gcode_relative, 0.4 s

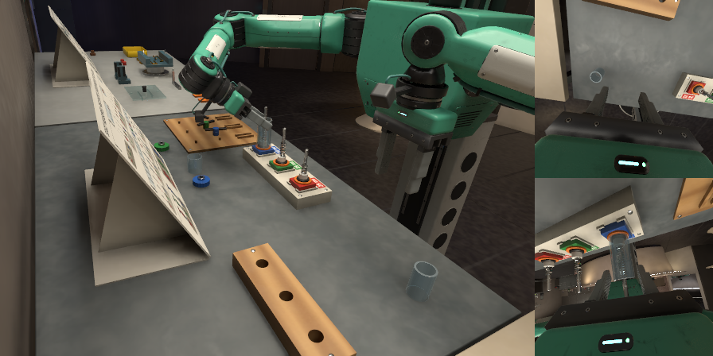R 427 -164 111, -79 21 -57, -26 -97 0, 49. L 435 299 184, 0 0 -100, 0 -100 0, 57. Base. Camera 888 659 453, -45 -76 -48, -88 47 7

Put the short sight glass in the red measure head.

T1 G91 G1 X2.3 Y0.4 Z65.8
